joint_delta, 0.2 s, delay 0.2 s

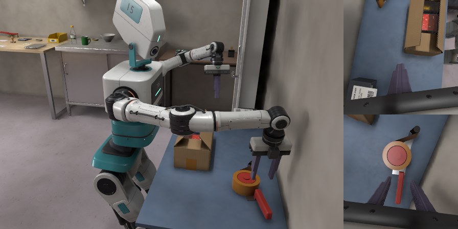R joints 97 30 -94 41 -76 95 -92, 613 -294 129, -4 17 -98, 97 25 0, 56. L joints 93 69 -69 112 -70 95 -28, 410 260 215, 9 -33 -94, -96 -27 0, 0. Torso joints 325. Base. Camera 454 -1220 773, -18 89 -42, 98 20 1

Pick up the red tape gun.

R489500499503497486501500 L500499500499500500500501 B500500500
